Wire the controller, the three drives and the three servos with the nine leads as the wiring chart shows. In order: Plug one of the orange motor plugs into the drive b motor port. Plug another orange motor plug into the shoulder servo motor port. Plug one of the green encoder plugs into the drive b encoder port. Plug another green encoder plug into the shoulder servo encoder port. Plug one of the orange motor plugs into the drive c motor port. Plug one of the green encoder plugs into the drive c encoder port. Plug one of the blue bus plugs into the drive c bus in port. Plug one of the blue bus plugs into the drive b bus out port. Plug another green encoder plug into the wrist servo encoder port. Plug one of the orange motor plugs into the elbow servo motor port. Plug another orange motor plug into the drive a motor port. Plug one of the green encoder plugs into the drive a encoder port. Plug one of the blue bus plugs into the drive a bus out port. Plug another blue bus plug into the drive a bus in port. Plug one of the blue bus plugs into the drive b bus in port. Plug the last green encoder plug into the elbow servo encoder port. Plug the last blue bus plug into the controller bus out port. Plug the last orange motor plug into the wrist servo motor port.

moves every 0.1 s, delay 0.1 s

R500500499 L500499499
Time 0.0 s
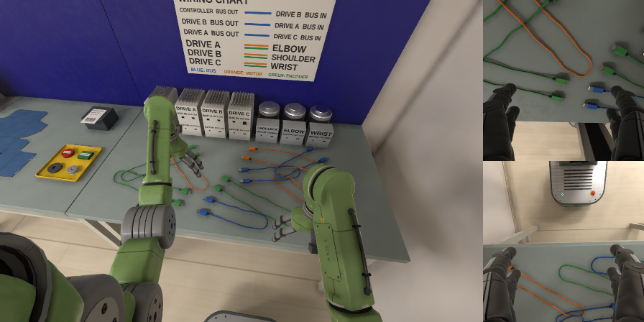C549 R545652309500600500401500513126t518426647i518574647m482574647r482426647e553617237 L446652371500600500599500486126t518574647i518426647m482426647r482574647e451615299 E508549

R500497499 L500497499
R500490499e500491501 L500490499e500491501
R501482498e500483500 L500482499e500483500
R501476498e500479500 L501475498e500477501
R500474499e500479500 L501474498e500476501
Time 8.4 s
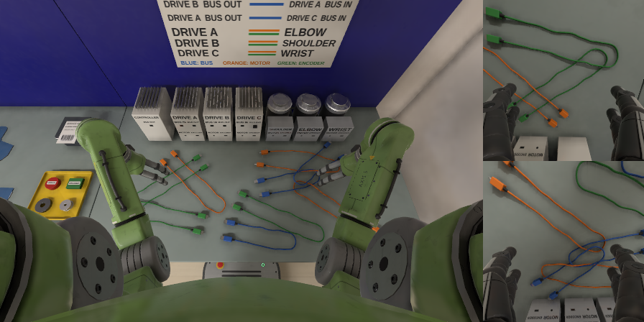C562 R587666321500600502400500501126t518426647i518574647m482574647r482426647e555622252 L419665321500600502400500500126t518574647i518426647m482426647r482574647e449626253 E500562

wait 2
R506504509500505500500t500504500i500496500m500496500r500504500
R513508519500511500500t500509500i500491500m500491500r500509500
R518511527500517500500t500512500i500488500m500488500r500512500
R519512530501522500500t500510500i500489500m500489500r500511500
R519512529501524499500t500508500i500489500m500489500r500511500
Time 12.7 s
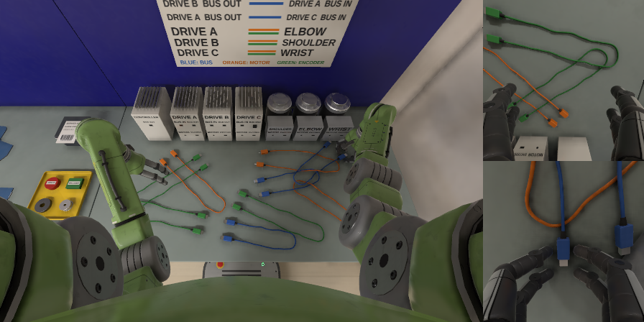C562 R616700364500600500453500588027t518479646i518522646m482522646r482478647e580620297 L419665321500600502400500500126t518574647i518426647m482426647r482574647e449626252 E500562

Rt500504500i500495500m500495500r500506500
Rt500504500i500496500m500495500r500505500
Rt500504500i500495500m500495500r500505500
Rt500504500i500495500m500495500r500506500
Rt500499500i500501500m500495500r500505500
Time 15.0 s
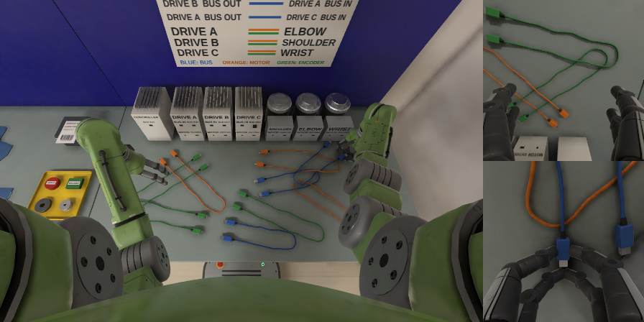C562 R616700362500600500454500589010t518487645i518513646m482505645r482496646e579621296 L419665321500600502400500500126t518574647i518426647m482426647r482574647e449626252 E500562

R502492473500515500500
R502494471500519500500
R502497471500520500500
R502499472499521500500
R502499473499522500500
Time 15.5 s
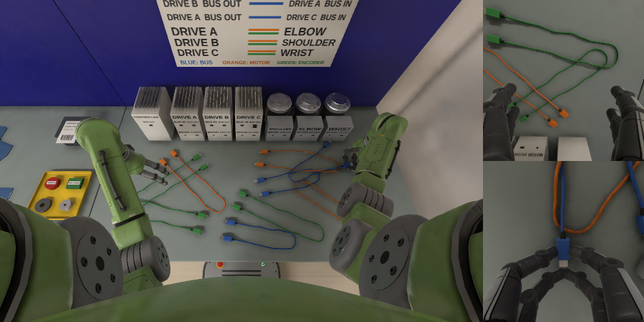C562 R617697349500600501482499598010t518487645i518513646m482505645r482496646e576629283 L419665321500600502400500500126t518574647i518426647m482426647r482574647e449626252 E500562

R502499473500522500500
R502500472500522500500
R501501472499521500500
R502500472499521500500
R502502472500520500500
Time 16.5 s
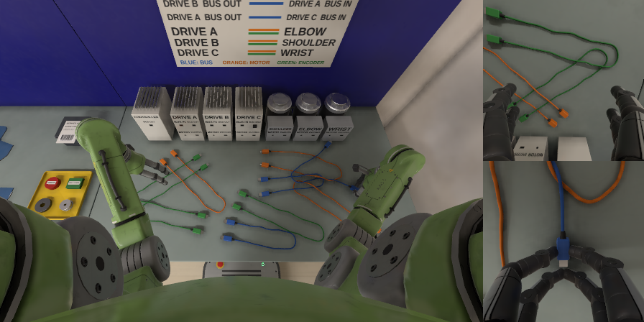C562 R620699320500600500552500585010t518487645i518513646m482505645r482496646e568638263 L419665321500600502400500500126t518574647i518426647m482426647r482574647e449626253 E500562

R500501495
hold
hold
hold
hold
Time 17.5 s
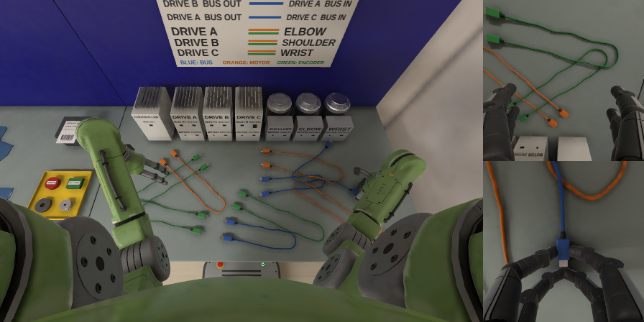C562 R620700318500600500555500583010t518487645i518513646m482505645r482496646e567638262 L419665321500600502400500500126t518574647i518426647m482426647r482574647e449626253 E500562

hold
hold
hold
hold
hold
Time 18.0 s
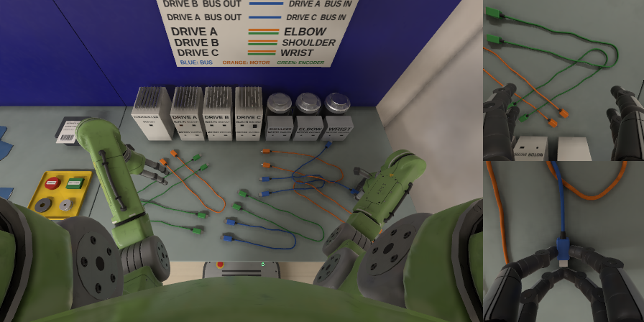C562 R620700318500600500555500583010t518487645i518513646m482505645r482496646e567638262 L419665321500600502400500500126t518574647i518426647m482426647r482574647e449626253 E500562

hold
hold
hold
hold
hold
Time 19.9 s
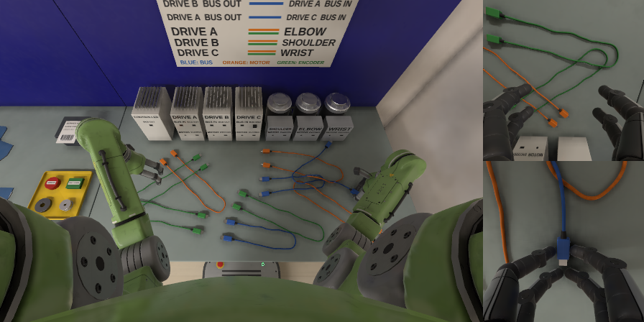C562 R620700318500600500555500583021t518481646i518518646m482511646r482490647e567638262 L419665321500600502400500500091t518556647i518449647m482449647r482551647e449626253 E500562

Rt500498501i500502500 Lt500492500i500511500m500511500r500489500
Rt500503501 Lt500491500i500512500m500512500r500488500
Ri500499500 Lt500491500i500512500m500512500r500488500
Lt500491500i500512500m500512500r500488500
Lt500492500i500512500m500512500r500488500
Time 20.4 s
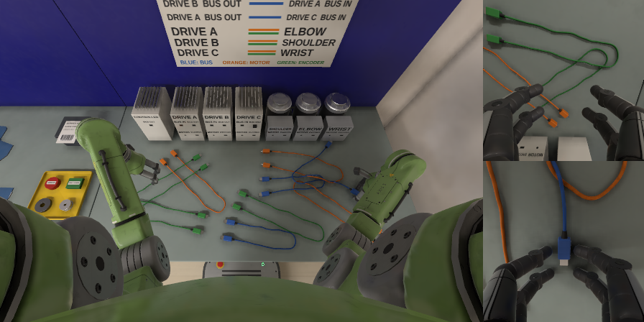C562 R620700318500600500555500583028t518478647i518522646m482522646r482478647e567638262 L419665321500600502400500500062t518543647i518465647m482465647r482535647e449626253 E500562

Lt500489500i500511500m500511500r500489500
Lt500488500i500506500m500506500r500494500
Lt500488500i500504500m500504500r500496500
Lt500498499i500504499m500504499r500496499
Lt500491497i500516495m500516495r500484495
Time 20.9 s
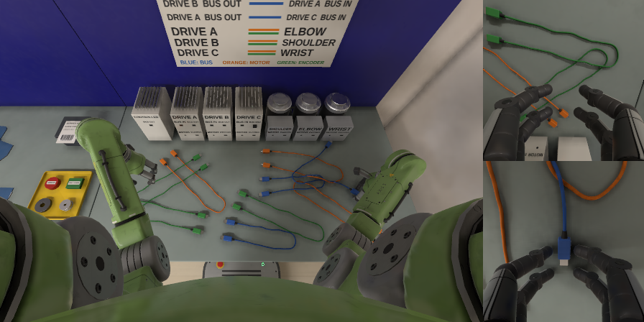C562 R620700318500600500555500583028t518478647i518522646m482522646r482478647e567638262 L419665321500600502400500500034t518527647i518477647m482477647r482523647e449626253 E500562

Lt500496500i500501500m500501500r500499500
Lt500492499i500508498m500508498r500492498
Lt500485495i500516493m500516493r500484493
R500497499 L502500501500499500500t500500501i500494501m500494501r500506501
R500488499 L513502509500497500500t500504502
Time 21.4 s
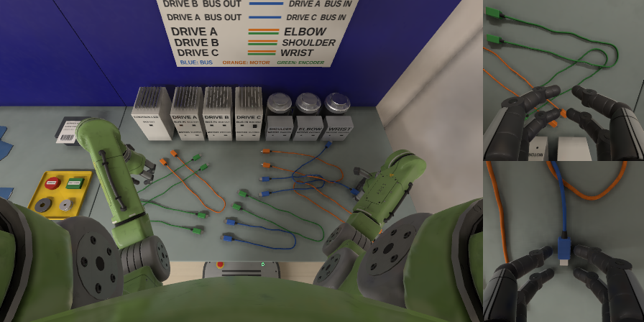C562 R620700318500600500555500583028t518478647i518522646m482522646r482478647e567638262 L419665321500600502400500500006t518515643i518492642m482492642r482508642e449626253 E500562

R500476501 L526504516500494500500
R500460507499500499500 L537505520500490500500
R500451512 L545506520501486500500
R500459512499500499500 L550506513501484500500
R499475508 L552506505501483499500
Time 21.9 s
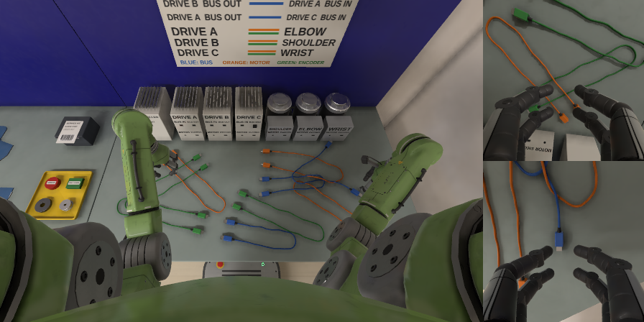C562 R620682322502600500555499583028t518478647i518522647m482522646r482478647e568634264 L437668330499600502402499482028t518522647i518478646m482478646r482522646e451625255 E500562

R500489503e502491505 L552506502501481499500e504499497
Re501495502 L551507503500480499500e506499504
R500499499 L550507507500480499500
L549507511501480499500
L548506512501479499500
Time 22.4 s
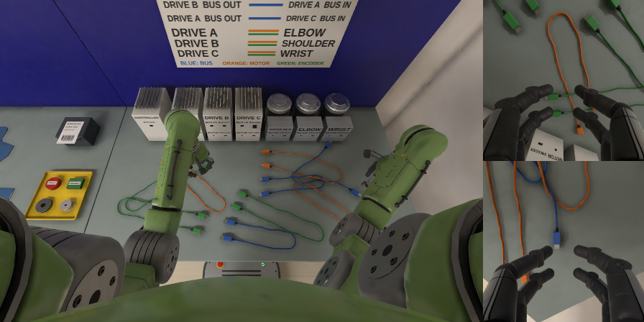C562 R620679323502600499555500583028t518478647i518522647m482522646r482478647e569632267 L465673334497600501414499449028t518522647i518478646m482478646r482522646e454624257 E500562

L548506512500479498500
L548506513500479498500
L548506513501480499500
L549506512501480499500
L549506513501481499500
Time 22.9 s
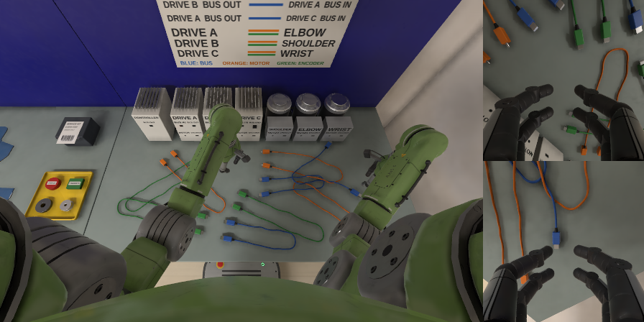C562 R620679323502600499555500583028t518478647i518522647m482522646r482478647e569632266 L492677341497600501440499420028t518522647i518478646m482478646r482522646e462621268 E500562

L550507514501482499500
L551507514501483499500e528492526
L551507514501484499500e531491527
Re500497500 L548507513501487499500e530490525
L535504509501491499500
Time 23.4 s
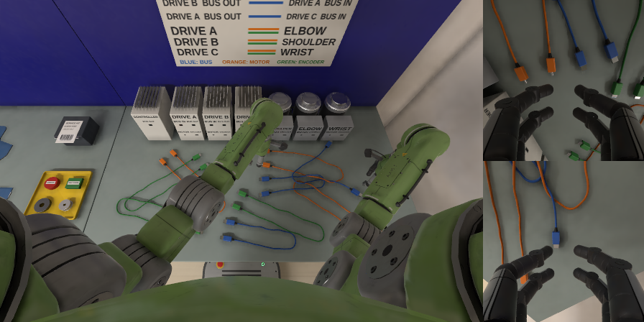C562 R620677323502600499555500583028t518478647i518522647m482522646r482478647e569631266 L520680349496600500468499405028t518522647i518478646m482478646r482522646e477614283 E500562

L519502505
L507501501501498498500
hold
hold
hold
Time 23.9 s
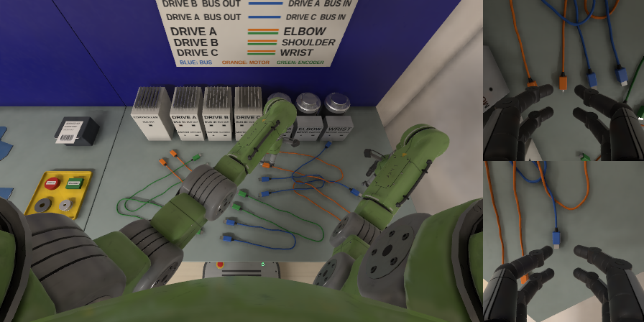C562 R620678323502600499555500583028t518478647i518522647m482522646r482478647e569631266 L528682351498600500475500403028t518522647i518478646m482478646r482522646e484612288 E500562

hold
hold
R499499499 L499500500
hold
L498499499
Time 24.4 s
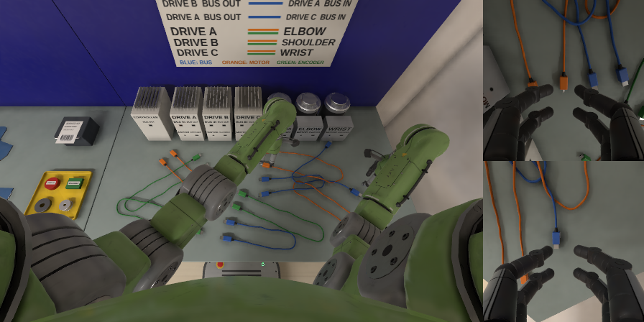C562 R619678323502600499555500583028t518478647i518522647m482522646r482478647e569631266 L527682351498600501475500403028t518522647i518478646m482478646r482522646e483612288 E500562

hold
hold
L500501499
L506509498
L512518496500499500500
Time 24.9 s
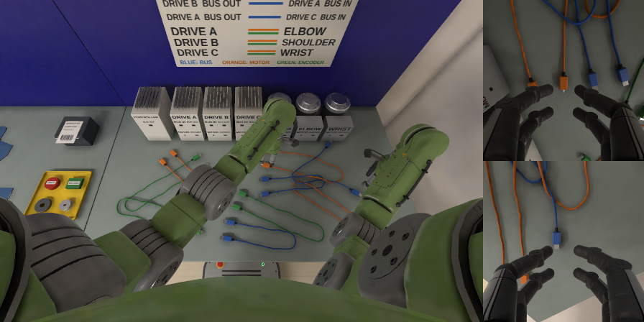C562 R620678323502600499555500583028t518478647i518522647m482522646r482478647e569631266 L528683351498600501475500403028t518522647i518478646m482478646r482522646e484612288 E500562

L515526495
L514529495500498500500
L509527496
L502522498
L499515499
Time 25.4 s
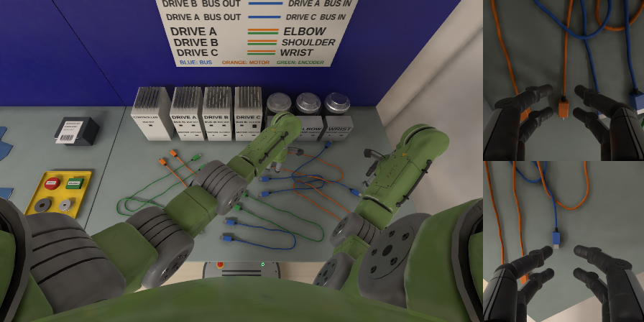C562 R619678323502600499555500583028t518478647i518522647m482522646r482478647e569631266 L534696349497600500477499403028t518522647i518478646m482478646r482522646e489613291 E500562

L499509499
L499503499
hold
hold
L498503498t500497500i500502501m500502500r500498500
Lt500495500i500504500m500504500r500496500
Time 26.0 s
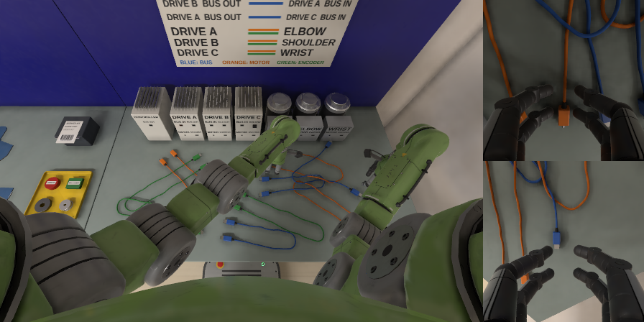C562 R620678323502600499555500583028t518478647i518522647m482522646r482478647e569631266 L535700350498600500477500403028t518522647i518478646m482478646r482522646e490614292 E500562

L498504498
Lt500495500i500505500m500504500r500496500
L497504497t500495500m500504500r500496500
Li500504500m500504500r500496500
Lt500495500i500504500m500504500r500496500
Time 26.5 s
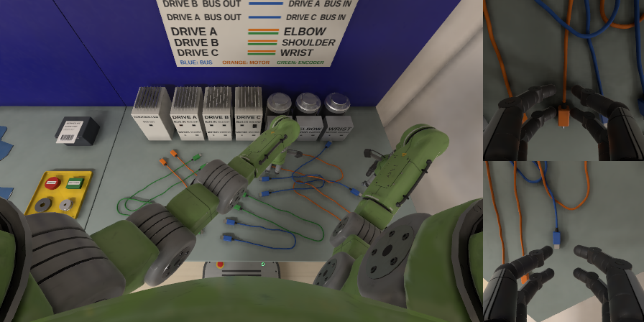C562 R620678323502600499555500583028t518478647i518522647m482522646r482478647e569631267 L535700350498600500477500403019t518518647i518482646m482483646r482517646e490614293 E500562

Lt500495500i500504500m500504500r500496500
L498504499501500501500t500495500i500504500m500499500r500501500
Lt500495500i500504501m500499500r500501500
Lt500495500i500504501m500499500
Lt500495500i500504500
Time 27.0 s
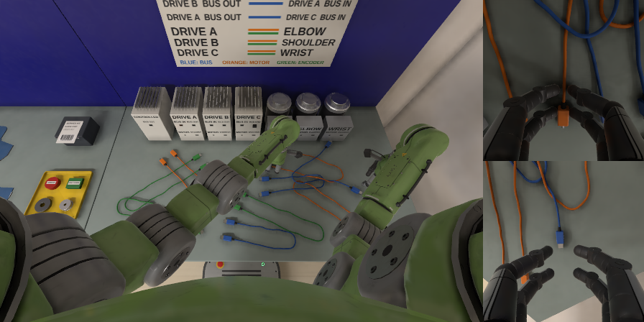C562 R620678323502600499555500583028t518478647i518522647m482522646r482478647e569631267 L535700350498600500476500403009t518512647i518487646m482484647r482516647e490614292 E500562

Lt500495500i500505500
L497504497t500496500i500505500
Lt500495500
Lt500495500i500506500
Lt500494500
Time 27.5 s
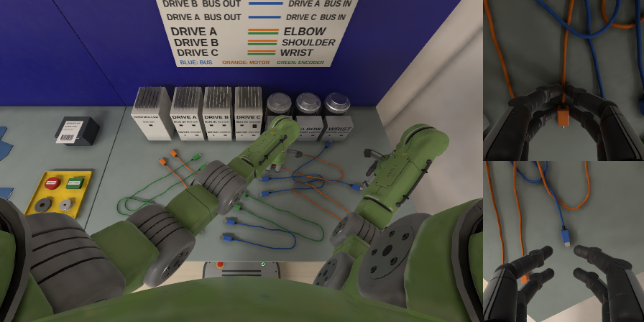C562 R620678323502600499555500583028t518478647i518522647m482522646r482478647e569631266 L535700350498600501477500403000t518507647i518491647m482484647r482516647e490614292 E500562

Lt500495499i500507499
Lt500486493i500518491m500517494r500483494
Lt500474484i500535477m500534482r500466482
Lt500465475i500546462m500545469r500455469
Li500545464
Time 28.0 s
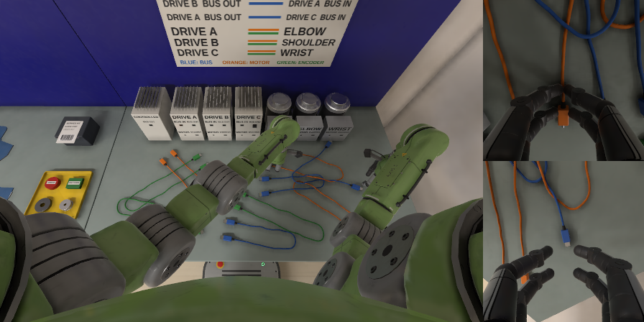C562 R620678323502600499555500583028t518478647i518522647m482522646r482478647e569631267 L535700350498600501477500403000t519506648i518493647m482486646r482514646e490614292 E500562

Lm500543470r500458470
Li500543466
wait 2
L496494498
L492485498500501501500
L477480499500507500500
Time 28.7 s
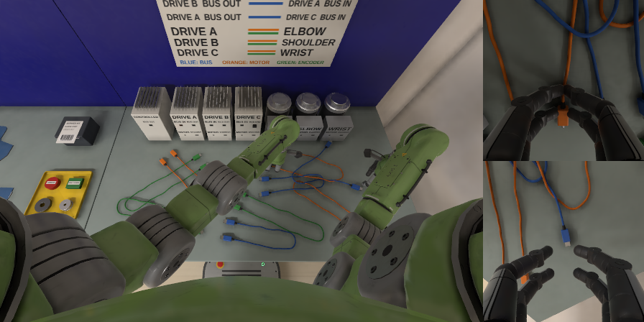C562 R620678323502600499555500583028t518478647i518522647m482522646r482478647e569631266 L534699349498600500477500403000t519505647i518494646m482487646r482513646e489614291 E500562

L460483498500514500500
L453488498500520500500
L455492499500524501500
L458494499500527501500
L461494500500528501500
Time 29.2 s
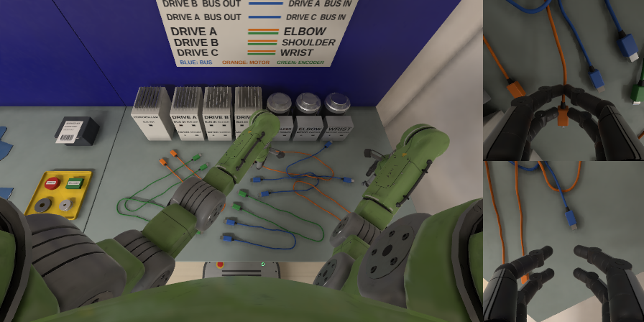C562 R620678323502600499555500583028t518478647i518522647m482522646r482478647e569631266 L516692349498600502450501413000t519505647i518494646m482487646r482513646e476619283 E500562

L463493501500527501500
L463492501500527501500
L462491500500528501500e485507492
L463490500500528501500e486507493
L462489502500527501500e487505495
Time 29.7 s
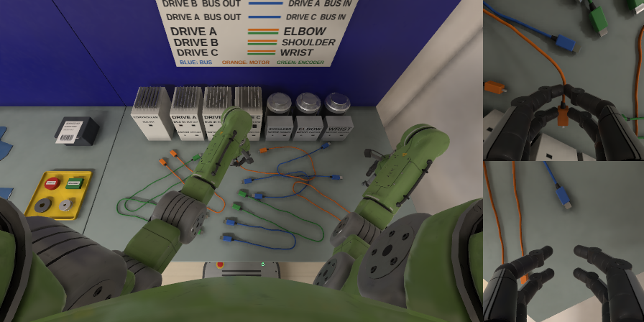C562 R620678323502600499555500583028t518478647i518522647m482522646r482478647e569630266 L495688350499600503413501450000t519505647i518494646m482487646r482513646e466623277 E500562

Re501499501 L461489504500526500500e487503498
L459492509500525500500
L460497516500522501500
L472508526500514501500
L486517533
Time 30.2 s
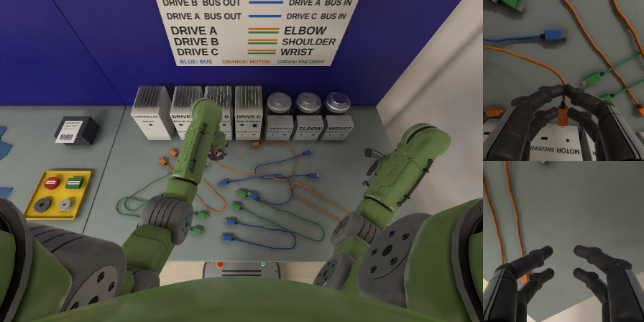C562 R620677323502600499555500583028t518478647i518522647m482522646r482478647e569630266 L475683355501600503400501495000t519505647i518494646m482487646r482513646e459625277 E500562

L495516527500501501500
L499510516
L501504506
hold
hold
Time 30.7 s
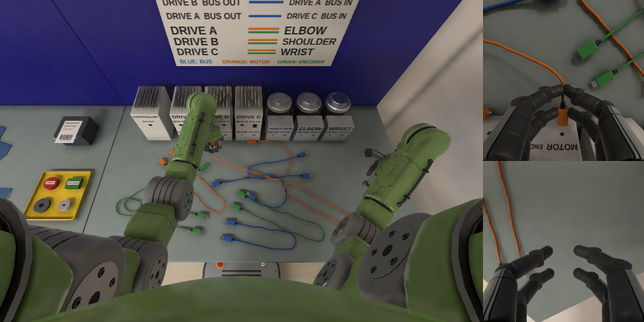C562 R620677323502600499555500583028t518478647i518522647m482522646r482478647e569630265 L471689365500600502400500500000t519505647i518494646m482487646r482513646e459623287 E500562

hold
hold
L499500500
L499499502
L499499505499500500500
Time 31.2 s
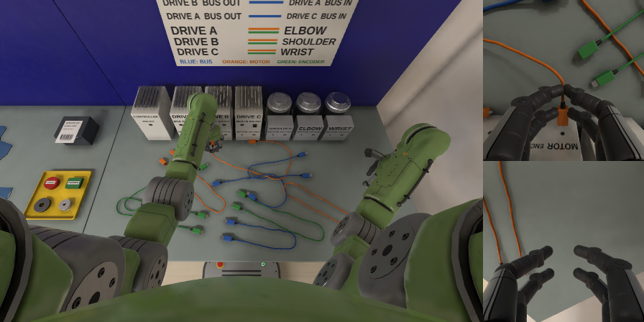C562 R620677323502600499555500583028t518478647i518522647m482522646r482478647e569630266 L471689366500600503400500500000t519505647i518494646m482487646r482513646e459623288 E500562

L499499507
L499500508
L499502506
L500502505
L500501503
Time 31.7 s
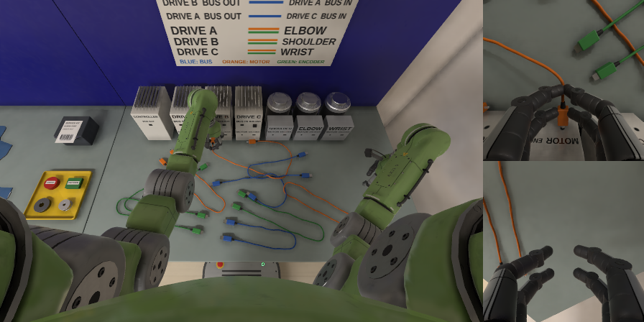C562 R620677323502600499555500583028t518478647i518522647m482522646r482478647e569630266 L471690370500600502400500500000t519505647i518494646m482487646r482513646e460621292 E500562

L499500503
L499499504
L499499505
L499500506
L499499507
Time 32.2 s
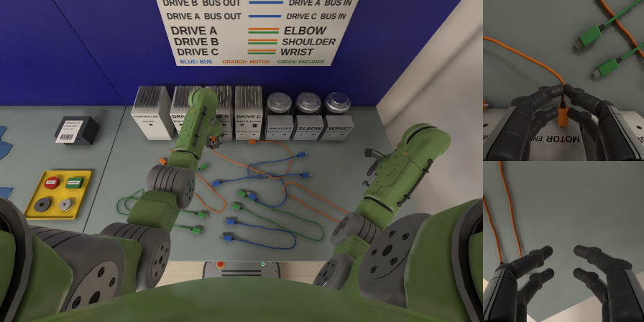C562 R620677323502600499555500583028t518478647i518522647m482522646r482478647e569630267 L471690372500600502400500500000t519505647i518494646m482487646r482513646e460620295 E500562

L499498508
L499499509
L499499509
L499499509
L499499509501500499500
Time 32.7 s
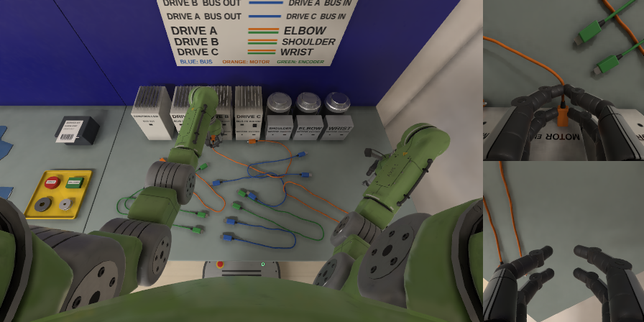C562 R620677324502600499555500583028t518478647i518522647m482522646r482478647e569630267 L471691374499600501400499501000t519505647i518494646m482487646r482512645e460619298 E500562

hold
L500499507
L500499503
L499500501
hold
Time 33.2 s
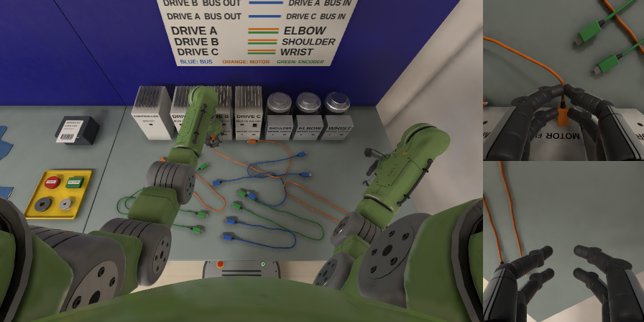C562 R620677324502600499555500583028t518478647i518522647m482522646r482478647e569630267 L471690374500600502400500501000t519505647i518494646m482487646r482512645e460619297 E500562

hold
L500499502
hold
L499500500
hold
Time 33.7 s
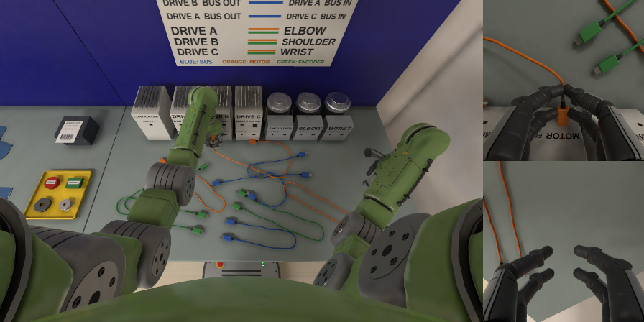C562 R620677323502600499555500583028t518478647i518522647m482522646r482478647e569630267 L471690373500600502400500501000t519505647i518494646m482487646r482513645e460620296 E500562

hold
hold
L499499499
hold
hold
